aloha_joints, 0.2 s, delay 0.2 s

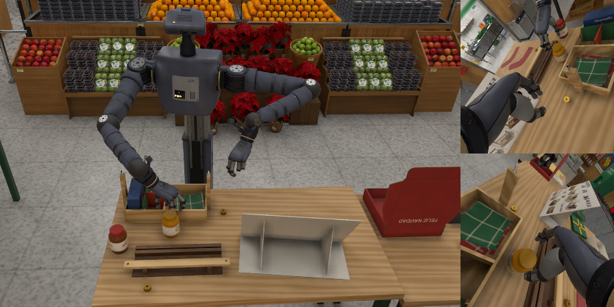R joints 67 12 -76 59 98 -64 -60, 577 30 147, 0 0 -100, -11 99 0, 76, tips 15 1 124, 23 92 125, 6 92 125, -10 40 66, -21 39 59. L joints 82 87 -100 136 56 -46 36, 401 272 228, 0 0 -100, -90 43 0, 26, tips 15 -26 125, 24 -67 126, 6 -67 126, -10 -40 66, -21 -39 60. Torso joints 849. Base. Camera 1760 414 1231, -82 -10 -56, -14 99 2
[1.436, 1.514, -1.741, 2.381, 0.971, -0.807, 0.625, 0.27, 0.015, -0.026, 0.125, 0.024, -0.067, 0.126, 0.006, -0.067, 0.126, -0.010, -0.040, 0.066, -0.021, -0.039, 0.060, 1.166, 0.212, -1.325, 1.027, 1.703, -1.125, -1.052, 0.79, 0.015, 0.001, 0.124, 0.023, 0.092, 0.125, 0.006, 0.092, 0.125, -0.010, 0.040, 0.066, -0.021, 0.039, 0.059, 0.849, 0.000, 0.000, 0.000]

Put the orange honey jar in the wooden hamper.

[1.435, 1.514, -1.741, 2.382, 0.970, -0.808, 0.627, 0.27, 0.015, -0.027, 0.125, 0.024, -0.067, 0.126, 0.006, -0.067, 0.126, -0.010, -0.040, 0.066, -0.021, -0.039, 0.060, 1.118, 0.160, -1.314, 0.902, 1.699, -1.105, -1.151, 0.79, 0.015, 0.001, 0.124, 0.023, 0.092, 0.125, 0.006, 0.092, 0.125, -0.010, 0.040, 0.066, -0.021, 0.039, 0.060, 0.849, 0.000, 0.000, 0.000]
